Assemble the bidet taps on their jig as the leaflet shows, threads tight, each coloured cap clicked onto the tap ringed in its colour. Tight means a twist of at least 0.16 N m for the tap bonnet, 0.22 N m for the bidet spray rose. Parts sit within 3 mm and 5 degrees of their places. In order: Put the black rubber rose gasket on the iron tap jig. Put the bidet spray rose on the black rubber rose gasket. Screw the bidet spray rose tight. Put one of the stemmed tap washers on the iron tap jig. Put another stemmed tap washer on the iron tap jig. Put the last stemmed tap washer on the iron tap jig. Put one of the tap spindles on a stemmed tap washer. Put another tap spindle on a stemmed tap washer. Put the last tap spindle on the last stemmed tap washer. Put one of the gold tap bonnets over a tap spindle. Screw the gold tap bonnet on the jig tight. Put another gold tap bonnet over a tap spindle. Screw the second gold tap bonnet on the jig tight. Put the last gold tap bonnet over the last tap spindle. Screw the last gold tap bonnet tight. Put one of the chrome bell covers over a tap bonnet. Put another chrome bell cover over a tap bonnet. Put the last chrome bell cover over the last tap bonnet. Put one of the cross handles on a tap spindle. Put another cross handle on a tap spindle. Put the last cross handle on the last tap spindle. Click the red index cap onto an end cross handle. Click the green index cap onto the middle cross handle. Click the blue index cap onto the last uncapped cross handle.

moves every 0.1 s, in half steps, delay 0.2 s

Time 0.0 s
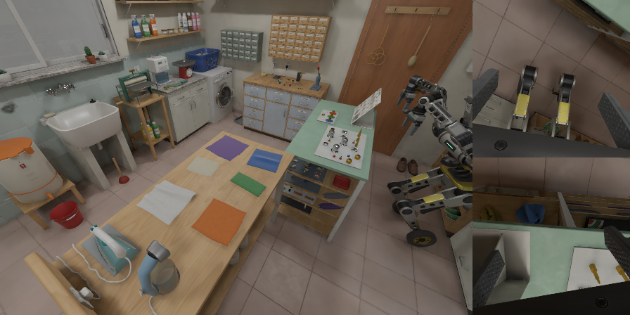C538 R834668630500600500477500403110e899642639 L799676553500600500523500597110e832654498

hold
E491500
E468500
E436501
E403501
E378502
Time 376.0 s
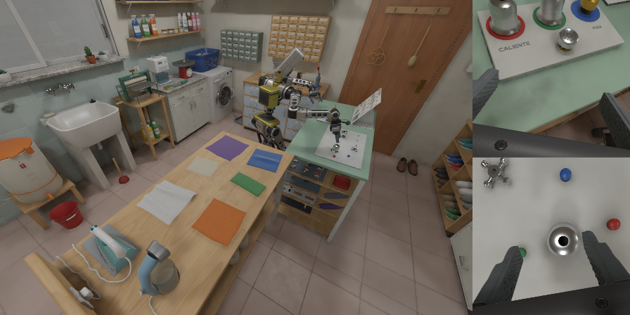C538 R698712570536591480452500412066e610668603 L717711755534563430410500456110e628669809

hold
R500500500
hold
R500502500500500500503
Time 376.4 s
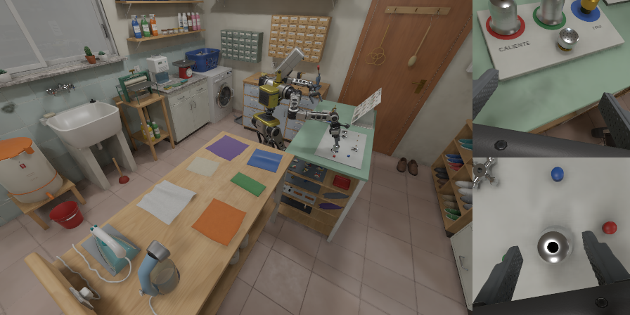C538 R698714568536591480451500413066e610669603 L717711755534563430410500456110e628669809

R502512500
R501524498500500500495
R501538498e502520501
R503548497500500500496e503526503
R504540499
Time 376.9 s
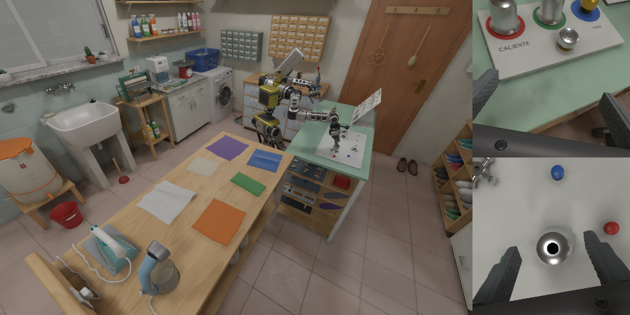C538 R698718568536591480451500413065e610671603 L717711755534563430410500456110e628669809

R504526499
R500514500
hold
hold
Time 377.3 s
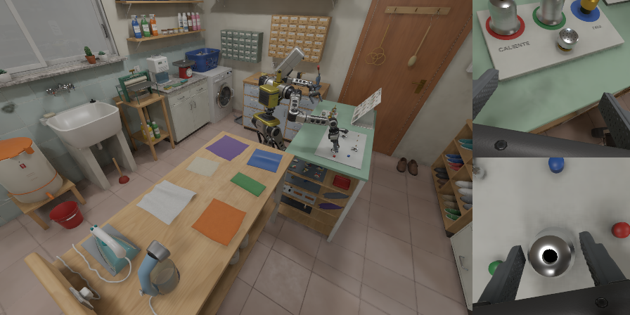C538 R699726568536591480451500413061e611673603 L717711755534563430410500456110e628669809

R500498500500500500495
hold
hold
R500500500500500500495
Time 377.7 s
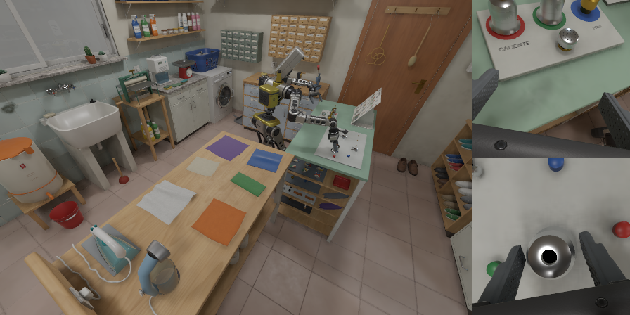C538 R698726568536591480451500413056e611673603 L717711755534563430410500456110e628669809

hold
R500500500500500500495
hold
R500500500500500500495
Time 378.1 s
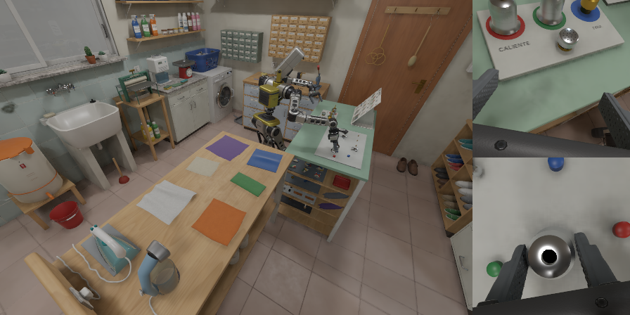C538 R698726568536591480452500413047e611673603 L717711755534563430410500456110e628669809

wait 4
R500488500
R500474500
R500454502
R501436504e500482498
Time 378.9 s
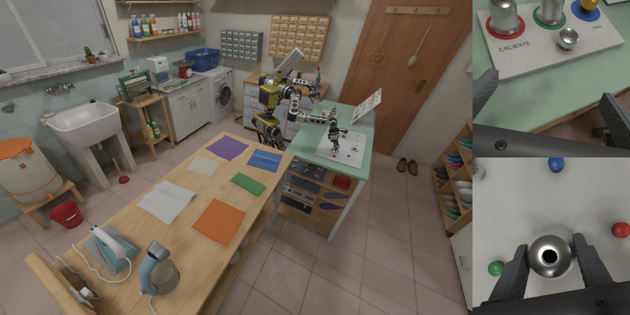C538 R698724568536591480451500413047e611673603 L717711755534563430410500456110e628669809

R500422510
R503420522
R512442549
R522468573
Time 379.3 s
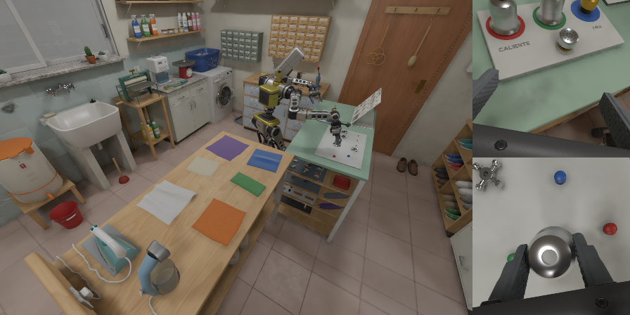C538 R699708570536591480451500413047e611666603 L717711755534563430410500456110e628669809

R525482584e512494497
R524486587e517496496
R524486587e521494495
R524488589
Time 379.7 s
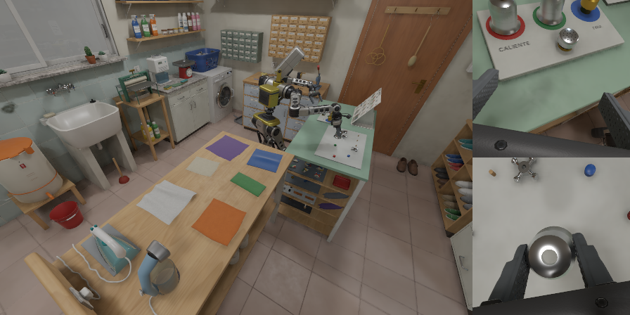C538 R704702588536591480451500413047e613664602 L717711755534563430410500456110e628669809

R524488589
R524490589
R527488590e554494493
R529488590e561496495
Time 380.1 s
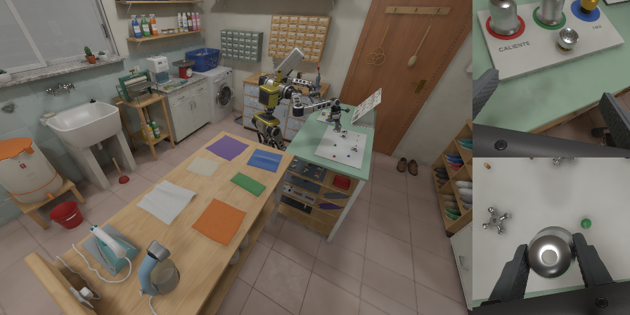C538 R708700605536591480451500413047e618662601 L717711755534563430410500456110e628669809

R529488590e567494498
R524490589e573492502
R524488587e578498505
R524486587
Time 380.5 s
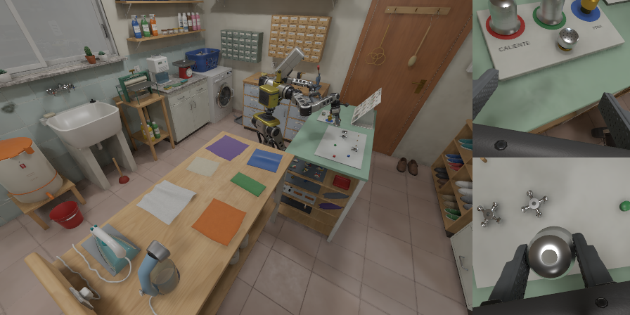C538 R715697627536591480451500413047e635660600 L717711755534563430410500456110e628669809

R522488589
R522490587
R522488587
R521488585
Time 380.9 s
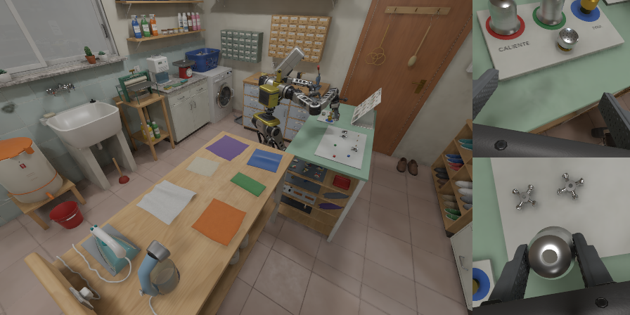C538 R720694646536591480451500413047e654659604 L717711755534563430410500456110e628669809

R524490587
R526492588
R524496589
R522500589
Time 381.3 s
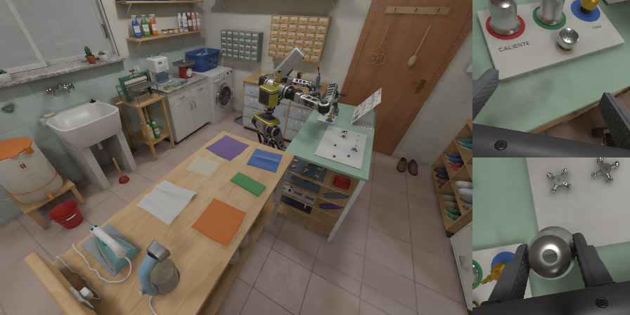C538 R725692666535591480451500413047e674660614 L717711755534563430410500456110e628669809

R520500588
R519502584
R515510570
R511520553
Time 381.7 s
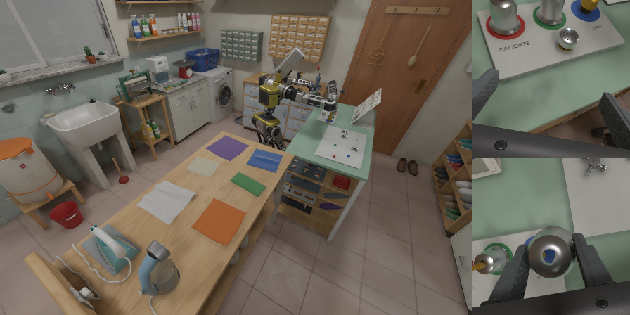C538 R730692685535591480451500413047e690661629 L717711755534563430410500456110e628669809

R505532530
R500544510
R499546502
R498546500
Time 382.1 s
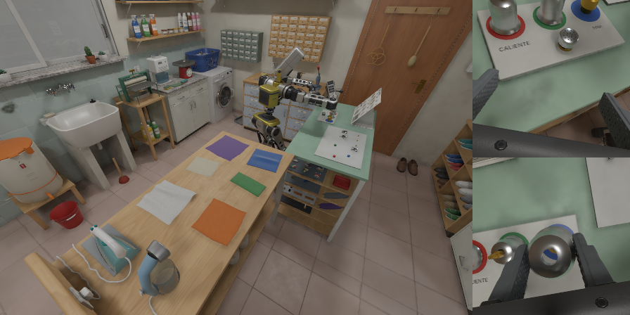C538 R731699692536591480451500413047e693663635 L717711755534563430410500456110e628669809

R498546500
R500544500
R500534498
R500524498
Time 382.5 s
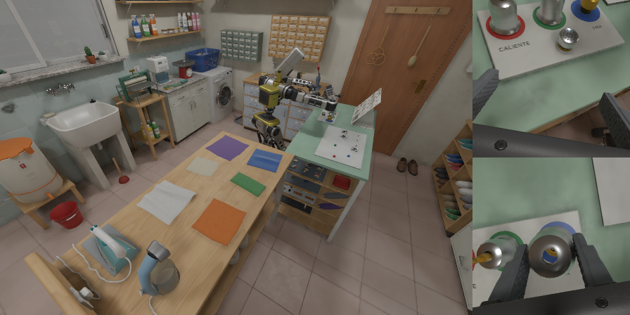C538 R731708692535591480452500413047e693665634 L717711755534563430410500456110e628669809

R500512500
hold
hold
hold
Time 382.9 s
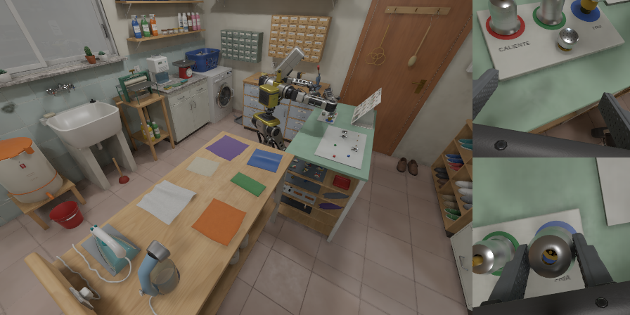C538 R731713692536591480451500413047e692667634 L717711755534563430410500456110e628669809

R501504498
R503508495
R503512495
R502512500
R500514500
